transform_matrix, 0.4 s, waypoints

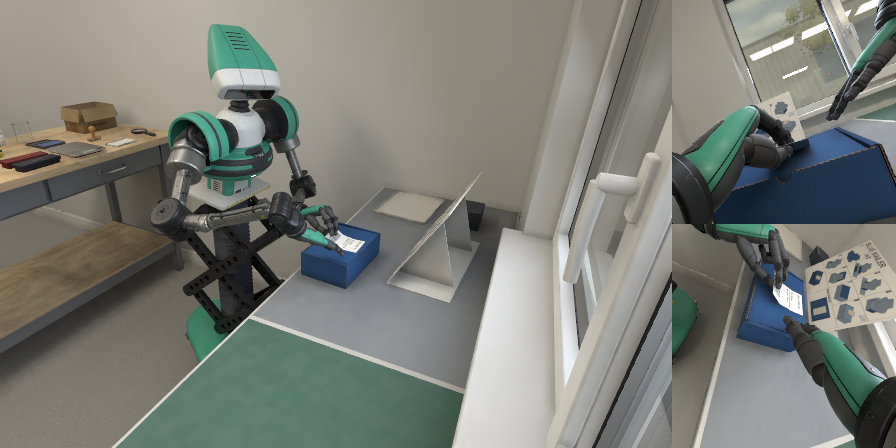R 517 -297 101, -1 -5 -100, 33 94 -5, 28, tips 55 104 75, 26 140 101, 5 153 102, -18 145 97, -40 123 85. L 483 -103 103, 80 -25 -55, -59 -11 -80, 0, tips 14 -42 124, 24 -52 125, 7 -55 125, -10 -43 56, -22 -41 51. Base. Camera 1042 -1139 710, -42 80 -44, 88 48 3
right matrix: -0.944 0.330 -0.011 0.517 0.330 0.943 -0.047 -0.297 -0.005 -0.048 -0.999 0.101; gripper: 0.028; thumb: 0.055 0.104 0.075; index: 0.026 0.140 0.101; middle: 0.005 0.153 0.102; ring: -0.018 0.145 0.097; little: -0.040 0.123 0.085
left matrix: -0.141 -0.585 0.799 0.483 -0.961 -0.114 -0.253 -0.103 0.239 -0.803 -0.546 0.103; gripper: 0.000; thumb: 0.014 -0.042 0.124; index: 0.024 -0.052 0.125; middle: 0.007 -0.055 0.125; ring: -0.010 -0.043 0.056; little: -0.022 -0.041 0.051
base: 0.000 0.000 0.000

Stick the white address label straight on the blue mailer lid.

right matrix: -0.951 0.309 0.014 0.507 0.309 0.950 0.034 -0.224 -0.003 0.037 -0.999 0.082; thumb: 0.055 0.104 0.074; index: 0.027 0.143 0.097; ring: -0.018 0.144 0.097
left matrix: -0.141 -0.585 0.798 0.483 -0.961 -0.114 -0.253 -0.102 0.240 -0.803 -0.546 0.104; gripper: 0.005; thumb: 0.014 -0.036 0.124; index: 0.024 -0.058 0.125; middle: 0.007 -0.060 0.125; little: -0.021 -0.041 0.052
